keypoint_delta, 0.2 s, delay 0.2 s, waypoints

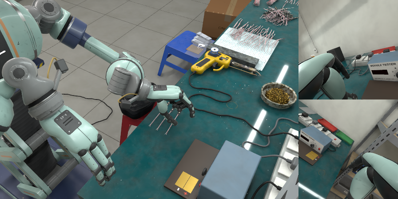R -128 489 332, 0 100 0, 83 0 -55, 96, tips 15 -12 123, 21 106 124, 4 106 125, -13 107 122. L 102 611 559, 49 85 -20, -87 47 -15, 26, tips 15 -19 125, 15 -75 126, 6 -44 74, -10 -40 66. Camera 711, 0 69 72, 100 0 0

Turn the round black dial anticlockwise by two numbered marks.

R500500500500500499500500499 L497519472525488495512488504t500500500i500500500m500500500r500500500
